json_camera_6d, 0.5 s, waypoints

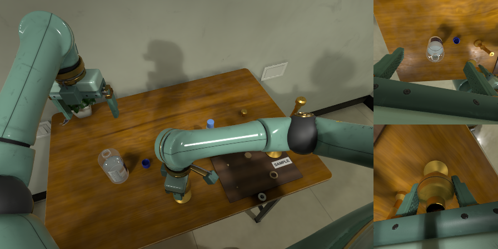R -16 176 629, 3 61 79, -21 78 -59, 57. L -241 -29 556, 2 61 79, 100 -3 -1, 110. Camera 678, -2 -61 -79
{"right": {"position": [-0.016, 0.176, 0.629], "rotation": [0.978, 0.148, -0.149, -0.208, 0.778, -0.593], "gripper": 0.057}, "left": {"position": [-0.241, -0.029, 0.556], "rotation": [-0.018, -0.788, 0.615, 1.000, -0.028, -0.008], "gripper": 0.110}}

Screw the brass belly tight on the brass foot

{"right": {"position": [-0.015, 0.179, 0.633], "rotation": [0.918, 0.302, -0.257, -0.396, 0.733, -0.553], "gripper": 0.047}, "left": {"position": [-0.241, -0.029, 0.556], "rotation": [-0.018, -0.788, 0.615, 1.000, -0.028, -0.008], "gripper": 0.110}}
